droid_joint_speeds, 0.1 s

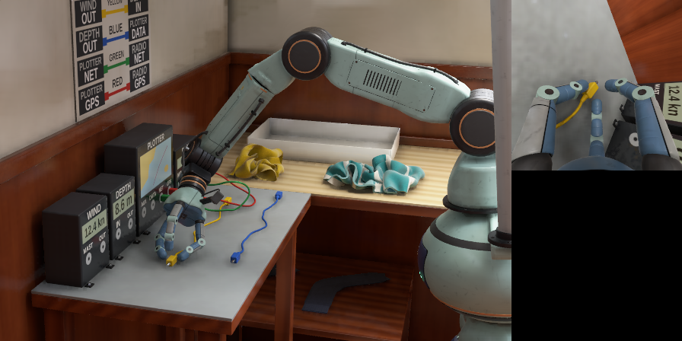R joints 2 58 77 -114 -64 102, 569 189 847, -1 82 -57, 86 30 41, 30, tips 0 -23 146, 20 11 147, -20 12 146. Torso joints 280. Base. Camera 15 1644 1487, 24 -93 -29, -97 -26 2

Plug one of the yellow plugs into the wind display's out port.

[-0.02, 0.05, -0.03, 0.02, 0.02, -0.01, 0.80, 0.000, 0.030, 0.000, -0.022, -0.019, -0.002, 0.026, -0.015, 0.000, 0.000, 0.000, 0.000, 0.00]
